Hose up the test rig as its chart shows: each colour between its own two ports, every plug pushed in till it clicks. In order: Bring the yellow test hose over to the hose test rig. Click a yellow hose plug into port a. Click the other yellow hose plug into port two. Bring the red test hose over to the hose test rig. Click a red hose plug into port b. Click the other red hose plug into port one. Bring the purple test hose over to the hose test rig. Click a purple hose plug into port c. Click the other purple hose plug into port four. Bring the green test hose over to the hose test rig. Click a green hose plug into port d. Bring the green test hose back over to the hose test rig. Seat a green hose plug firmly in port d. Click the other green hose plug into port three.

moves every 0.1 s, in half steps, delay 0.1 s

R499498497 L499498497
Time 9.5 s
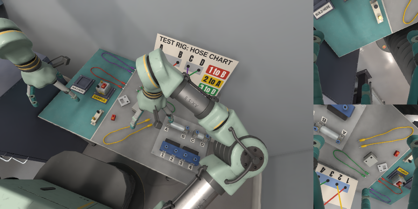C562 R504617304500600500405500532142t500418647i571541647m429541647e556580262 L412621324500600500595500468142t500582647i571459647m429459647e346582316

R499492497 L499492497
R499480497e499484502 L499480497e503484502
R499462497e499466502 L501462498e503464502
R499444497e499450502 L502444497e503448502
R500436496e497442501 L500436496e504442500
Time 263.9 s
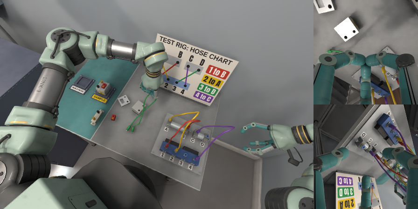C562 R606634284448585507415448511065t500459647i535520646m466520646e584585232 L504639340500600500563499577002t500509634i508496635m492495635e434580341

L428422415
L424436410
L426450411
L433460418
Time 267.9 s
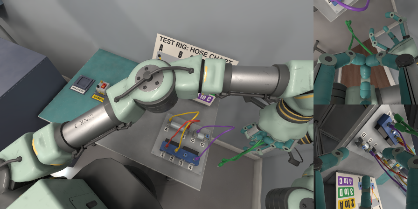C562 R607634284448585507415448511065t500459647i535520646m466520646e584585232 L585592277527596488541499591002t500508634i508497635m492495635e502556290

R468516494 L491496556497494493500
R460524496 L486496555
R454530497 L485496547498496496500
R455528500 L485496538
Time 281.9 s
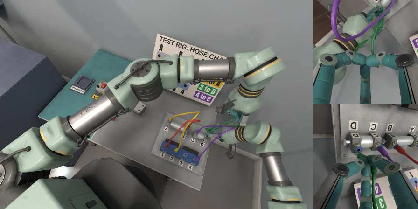C562 R581660298469591526434459564000t500496648i507505649m493505648e593607212 L584610300532594488426533558001t500508633i508497635m492495634e497572306

Rt500513493i485490490m515491491
Ri484490490m516490490
Rt500514492i483489488m517489489
Rt500515491i482488487m518489488
R497496501t500516491i481488487m519488487
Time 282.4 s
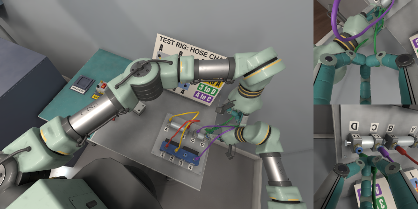C562 R581660298469591526434459564000t500497648i507505649m493505648e593607212 L584610300532594488426533558001t500508633i508497635m492495634e496572307

Rt500517490i480487486m520487486
R497496501
R497496501
hold
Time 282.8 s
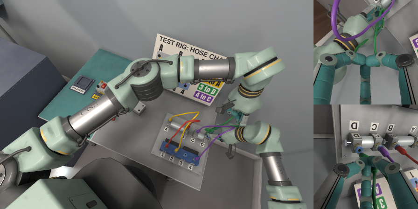C562 R582660298469591526434459564000t500497648i506505648m494505648e593607212 L584610300532594488426533558001t500508633i508497635m492495634e496572307

hold
hold
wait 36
R498496496
R500494496 L496496500
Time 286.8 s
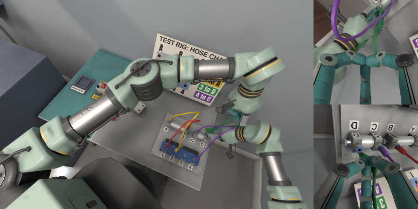C562 R582660298469591526434459564000t500497648i506505648m494505648e593607212 L584610300532594488426533558001t500508633i508497635m492495634e496572307

R504488490 L494492501
R507484488 L494488501
R512480484 L492484505
R515478484 L492482505
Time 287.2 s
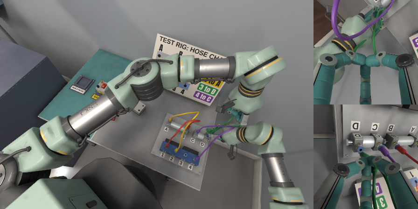C562 R583659297469591526434459564000t500497648i506505648m494505648e594606211 L584609301532594488426533558001t500508633i508497635m492495634e496571306

R516476482 L489480507
R516476482t500516491m519488487 L487478509
R516474479t500508494i488492490m512492491 L485474512
R517474477t500492498i502500496m498500496 L486472515
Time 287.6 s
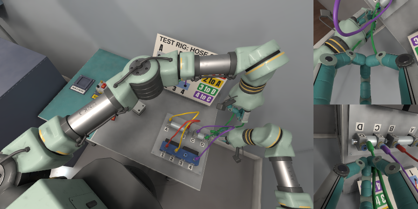C562 R586655294469591526434459563000t500497648i506505648m494505648e595604209 L583606302532594488426533558001t500508633i508497635m492495634e496569306

R519472474t500482499i512506498m488505498 L484470518
R520470475t500485500i512507500m487507500 L483472520
R523466474502500501500t500487500i511506501 L481472519
R524466477505500503500t500497500i503501501m497502501 L481476519
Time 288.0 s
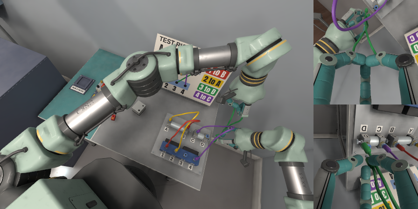C562 R590651290469591526434459564017t500483647i514508646m486508646e597601205 L581601305532594488426533558001t500508633i508497635m492495634e495566307

R525464478508500505500t500491500i507504500m493504500 L481478519
R526462481510500506500t500484500i513508500m487507500 L482480517
R524462484512500507500t500481500i516509500m484509500 L484482514
R518468486510502506500t500487500 L485486512
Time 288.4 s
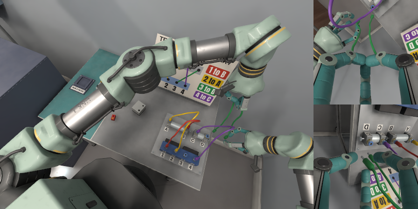C562 R595645286466589530436455562038t500472647i523513647m477513647e598599200 L579597309532594488426533558001t500508633i508497635m492495634e493564308

R514476490508500505500i507504500 L486490510
R507482493505500503500 L489492507
R502490497503500502500 L490492505
hold
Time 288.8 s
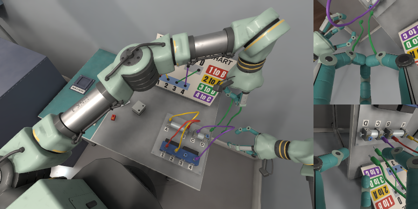C562 R599640284463586535438449559064t500460647i535520647m465520647e599598197 L577596311532594488426533558001t500508633i508497635m492495634e492563308

hold
R496496500
hold
hold
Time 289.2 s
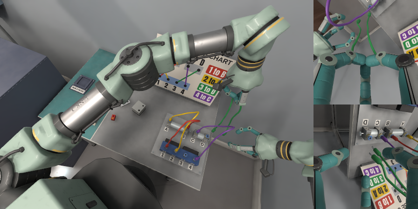C562 R599640284463586536438448559065t500459647i535520647m465520647e599598196 L577595311532594488426533558001t500508633i508497635m492495634e492562308

hold
hold
hold
hold
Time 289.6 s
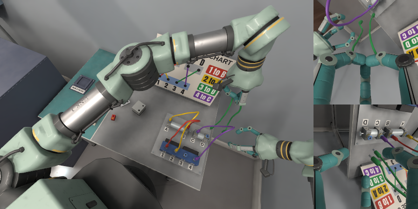C562 R599640284463586536438448559065t500459647i535520647m465520647e599598196 L577595311532594488426533558001t500508633i508497635m492495634e492562308

hold
hold
hold
hold
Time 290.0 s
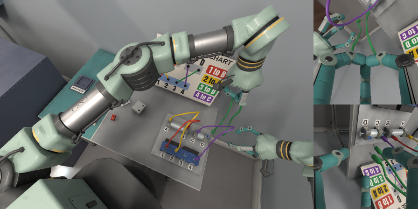C562 R599640284463586536438448559065t500459647i535520647m465520647e599598196 L577595311532594488426533558001t500508633i508497635m492495634e492562308

hold
hold
hold
hold
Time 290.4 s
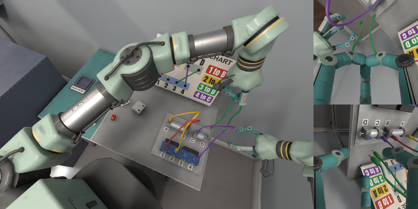C562 R599640284463586536438448559065t500459647i535520647m465520647e599598196 L577595311532594488426533558001t500508633i508497635m492495634e492562308

hold
hold
hold
hold
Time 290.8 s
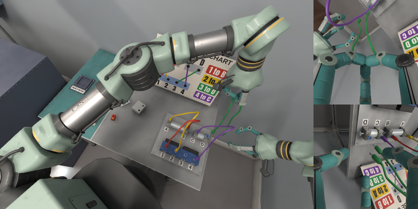C562 R599640284463586536438448559065t500459647i535520647m465520647e599598196 L577595311532594488426533558001t500508633i508497635m492495634e492562308

hold
hold
hold
hold
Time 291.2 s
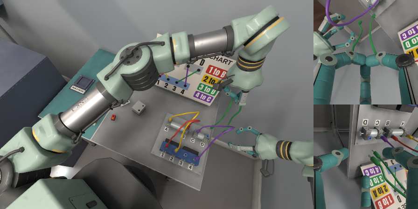C562 R599640284463586536438448559065t500459647i535520647m465520647e599598196 L577595311532594488426533558001t500508633i508497635m492495634e492562308

hold
hold
hold
hold
